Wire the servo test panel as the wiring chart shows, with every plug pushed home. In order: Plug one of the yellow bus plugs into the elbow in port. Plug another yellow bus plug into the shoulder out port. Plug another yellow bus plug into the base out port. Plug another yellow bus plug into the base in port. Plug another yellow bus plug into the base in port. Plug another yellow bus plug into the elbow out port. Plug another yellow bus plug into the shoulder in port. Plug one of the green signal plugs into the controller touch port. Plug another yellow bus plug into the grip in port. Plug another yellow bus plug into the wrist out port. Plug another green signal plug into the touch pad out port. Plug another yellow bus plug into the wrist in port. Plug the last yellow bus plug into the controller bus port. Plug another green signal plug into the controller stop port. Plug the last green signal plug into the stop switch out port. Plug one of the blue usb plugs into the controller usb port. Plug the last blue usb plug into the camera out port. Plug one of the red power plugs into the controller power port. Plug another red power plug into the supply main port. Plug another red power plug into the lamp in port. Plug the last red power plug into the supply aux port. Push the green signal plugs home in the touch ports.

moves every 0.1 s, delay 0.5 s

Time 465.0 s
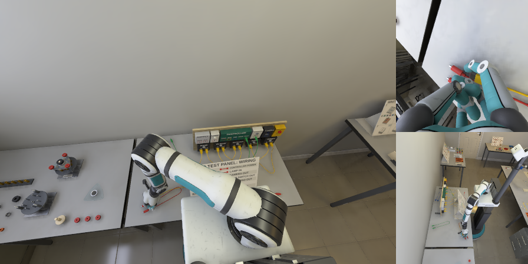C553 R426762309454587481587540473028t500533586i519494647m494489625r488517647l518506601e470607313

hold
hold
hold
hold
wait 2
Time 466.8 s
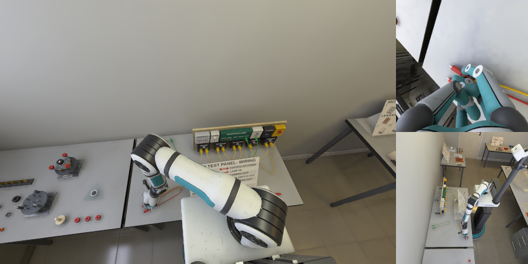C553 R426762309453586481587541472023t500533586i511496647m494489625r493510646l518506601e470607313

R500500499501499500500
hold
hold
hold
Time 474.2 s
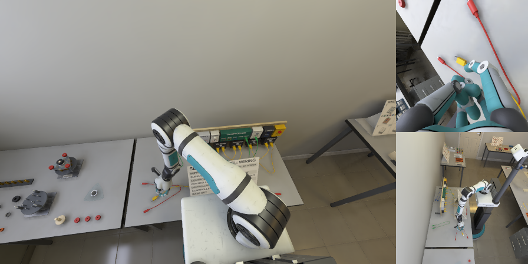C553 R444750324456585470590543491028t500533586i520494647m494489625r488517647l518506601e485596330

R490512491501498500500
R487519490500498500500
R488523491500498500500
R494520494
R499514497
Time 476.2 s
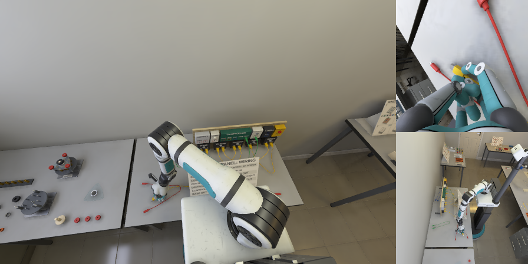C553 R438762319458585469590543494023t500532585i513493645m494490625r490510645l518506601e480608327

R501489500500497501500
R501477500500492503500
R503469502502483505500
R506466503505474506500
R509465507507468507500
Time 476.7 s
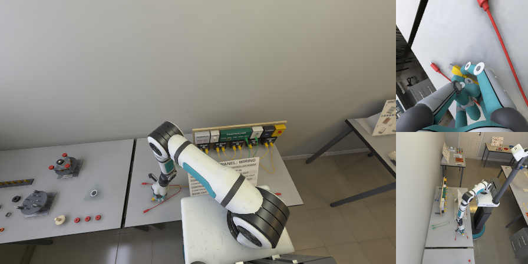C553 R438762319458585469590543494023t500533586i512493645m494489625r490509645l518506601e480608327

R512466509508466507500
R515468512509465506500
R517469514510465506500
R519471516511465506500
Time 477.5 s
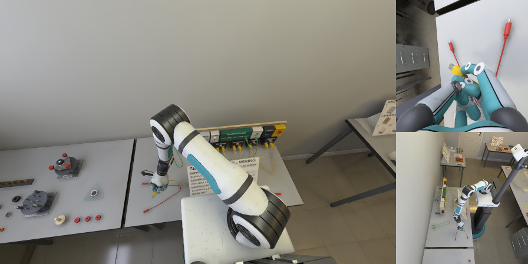C553 R443740324470585457568551552023t500533586i512493645m494489625r490509645l518506601e486589329

R525475522510465503500
R526476523511465503500
R527476524510465503500
R529477525510465503500
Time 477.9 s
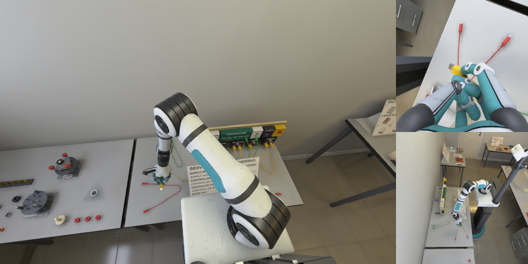C553 R452728332484590459527544586023t500532585i512493645m494489625r490509645l518506601e492578328

R530478526510465502500
R532479526509465501500
R535480525508466501500
R538483525507467500500
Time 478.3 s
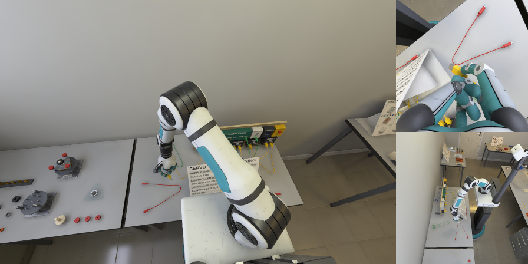C553 R463717342497595469476529593023t500533585i512493645m494490625r490509645l518506601e498567326

R541486524507467500500
R543489523507468500500
R545491522506469499500
R547493520506469499500
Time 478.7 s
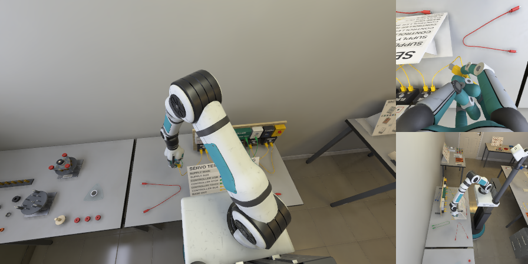C553 R476708354505599484431515571023t500533586i512493645m494489625r490509645l518506601e506558324

R549496519506470500500
R550498519506472500500
R551499518507472500500
R551500518508473500500
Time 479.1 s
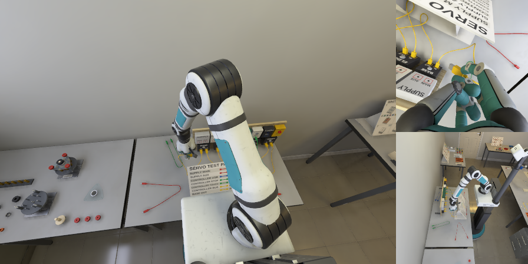C553 R493702365509600497405509531023t500533585i512493645m494490625r490509645l518506601e515551323

R550501516509475499500
R545503514509478499500
R540503512509481499500
R534503509508484499500
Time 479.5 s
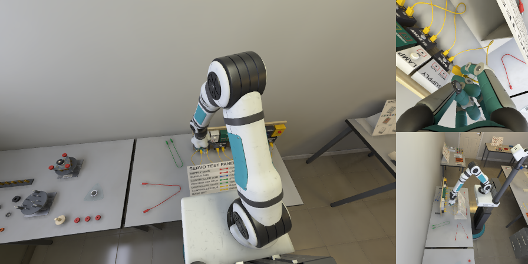C553 R514700375507599509401508488023t500533586i512493645m494489625r490509645l518506601e527548324

R524502507506489499500
R517501505504494498500
R514501503504495498500
R512501502504495498500
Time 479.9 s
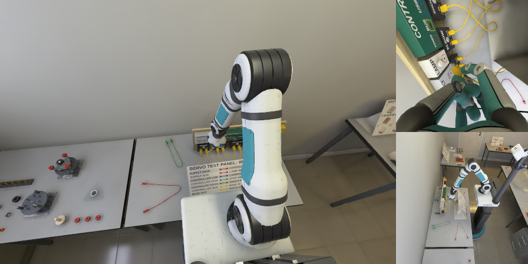C553 R534701383501597523413512453023t500532585i512493645m494490625r490509645l518506601e539547327

R512502502504496498500
R512502502504495499500
R514503502504495499500
R520510505507491497500
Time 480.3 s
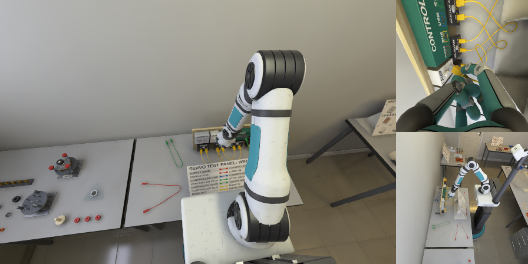C553 R544703386497595531423518439023t500533586i512493645m494489625r490509645l518506601e546549329

R527520509510485494500
R524527509511484494500
R515529507510487494500
R506526505507492495500
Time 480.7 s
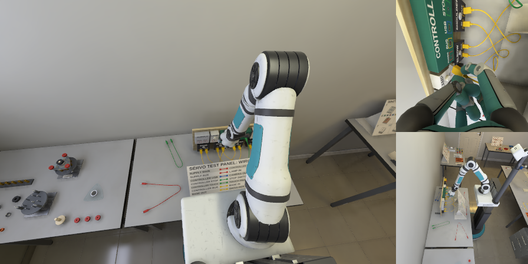C553 R549704387497593536428523435023t500532585i512493645m494490625r490509645l518506601e550550330

R501520503
R500511501502499499500
R500504499
hold
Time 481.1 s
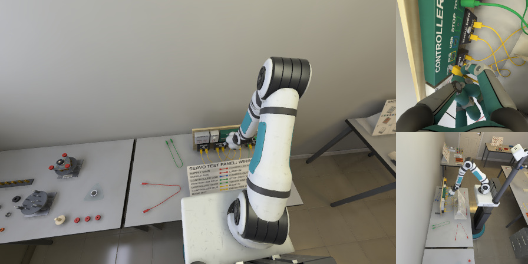C553 R558712391495588547443536426023t500533586i512493645m494489625r490509645l518506601e558558337

hold
hold
hold
hold
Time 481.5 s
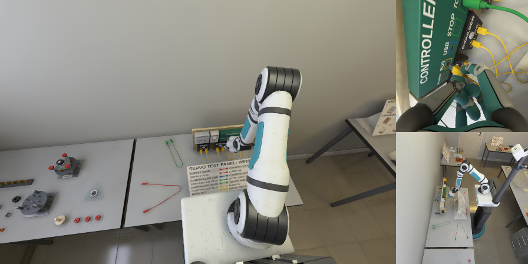C553 R560721393495585552451543425023t500532585i512493645m494490625r490509645l518506601e560567344

R500500501499500501500
R499500503
R500500503499500500500
R500500501
R500500501
R499499501
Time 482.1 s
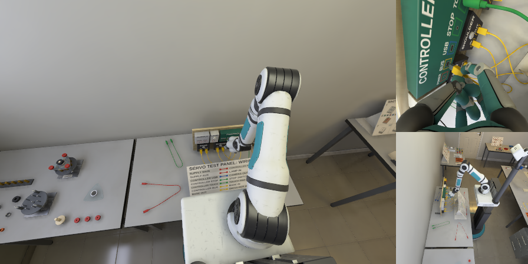C553 R560722393495585553451544425023t500533586i512493645m494489625r490509645l518506601e560568344

R500499502
R500499502
R500499502
R500499502
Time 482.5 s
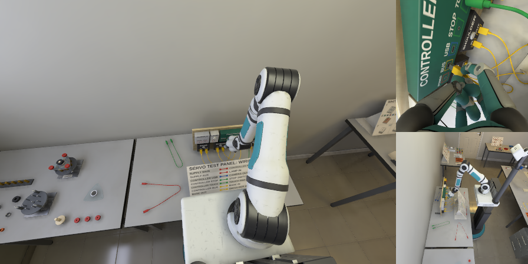C553 R560722395495586551451542424023t500532585i512493645m494490625r490509645l518506601e560568344

R500499502
R500499502
R500499503
R500499503
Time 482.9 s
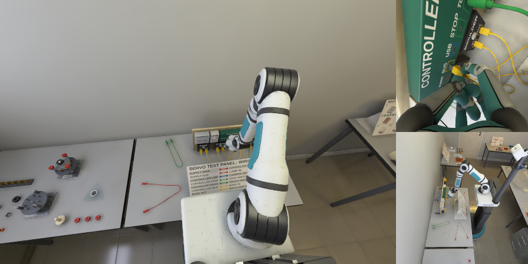C553 R559722396495586551451542424023t500533586i512493645m494489625r490509645l518506601e560568344

hold
hold
hold
hold
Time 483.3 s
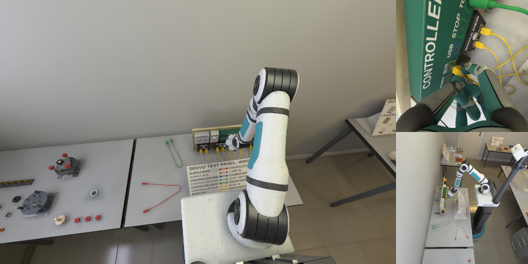C553 R559722397495586551451542424023t500532585i512494645m494490625r490510645l518506601e559568345

hold
R500500502
R501501503
hold
R500500503
R500498504
R500497504
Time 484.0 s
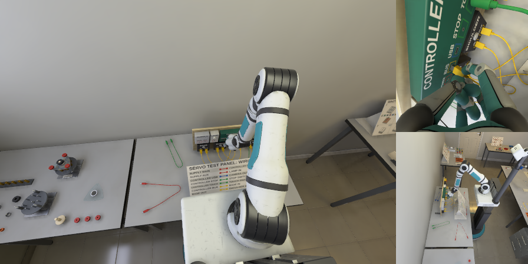C553 R559722397495586551451542424024t500533586i513495645m494489625r491510645l518506601e559568345

R500497505
R500498506
R500499506
R500499507
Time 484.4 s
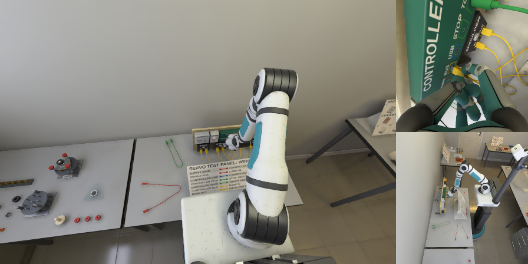C553 R559722398495586551451542424023t500532585i513495645m494490625r491511645l518506601e559569345

R500498508
R500498508
R500499508
R500499509
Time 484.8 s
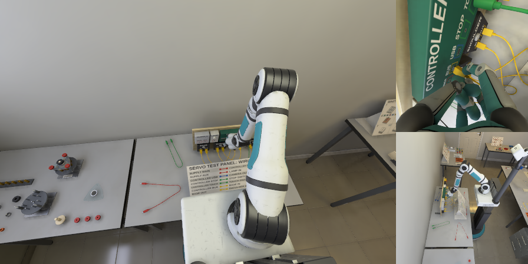C553 R559722399495586551451542424024t500533586i514496645m494489625r492512645l518506601e559568345

hold
hold
hold
hold
